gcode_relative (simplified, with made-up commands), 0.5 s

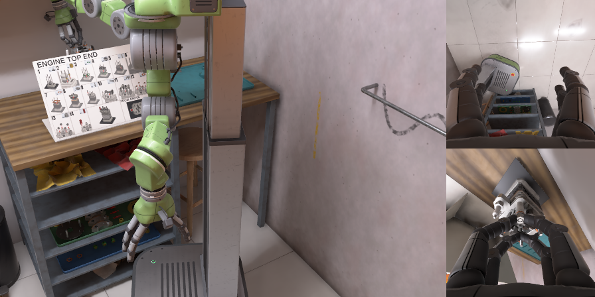R 428 -636 1030, -25 7 -97, -28 -96 0, 6, tips 18 -11 145, 18 11 145, -18 4 145, -18 -6 145. L 96 467 925, 0 0 -100, 93 37 0, 126, tips 18 74 147, 18 -74 147, -18 -74 147, -18 74 147. Base. Camera 53 1374 1782, -11 -83 -54, -99 11 2

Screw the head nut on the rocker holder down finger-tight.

T1 G91 G1 X0.0 Y0.0 Z0.0 A0.0 B0.0 C0.0 S18.4
T1 M100 (thumb) 0.4 -31.4 15.2
T1 M100 (index) 0.0 43.1 24.7
T1 M100 (middle) 0.0 42.8 28.9
T1 M100 (ring) 0.0 -42.4 28.3
